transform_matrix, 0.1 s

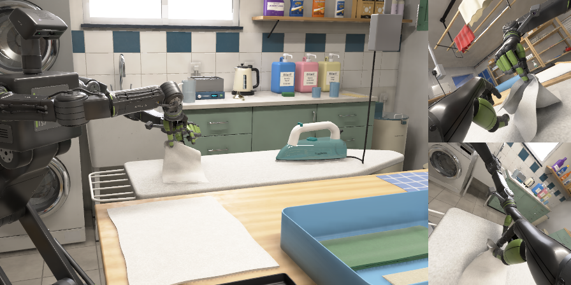R 466 182 105, -4 10 -99, -43 90 11, 0, tips 15 37 125, 17 50 125, 7 45 63, -10 43 56, -22 42 51. L 492 265 75, 61 -48 -63, -59 25 -77, 24, tips 15 -20 124, 15 -74 125, 6 -44 75, -10 -40 66, -22 -39 60. Camera 1248 -1046 462, -44 87 -24, 89 45 1
right matrix: -0.901 -0.431 -0.042 0.466 -0.433 0.896 0.097 0.182 -0.004 0.106 -0.994 0.105; gripper: 0.000; thumb: 0.015 0.037 0.125; index: 0.017 0.050 0.125; middle: 0.007 0.045 0.063; ring: -0.010 0.043 0.056; little: -0.022 0.042 0.051
left matrix: -0.522 -0.595 0.611 0.492 -0.842 0.247 -0.480 0.265 0.134 -0.765 -0.630 0.075; gripper: 0.024; thumb: 0.015 -0.020 0.124; index: 0.015 -0.074 0.125; middle: 0.006 -0.044 0.075; ring: -0.010 -0.040 0.066; little: -0.022 -0.039 0.060

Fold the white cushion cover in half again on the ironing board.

right matrix: -0.901 -0.431 -0.042 0.466 -0.433 0.896 0.097 0.182 -0.004 0.106 -0.994 0.104; thumb: 0.017 0.060 0.116; index: 0.021 0.029 0.116; little: -0.021 0.041 0.051
left matrix: -0.523 -0.595 0.611 0.506 -0.842 0.247 -0.480 0.259 0.135 -0.765 -0.630 0.076; index: 0.015 -0.075 0.125; little: -0.021 -0.039 0.059
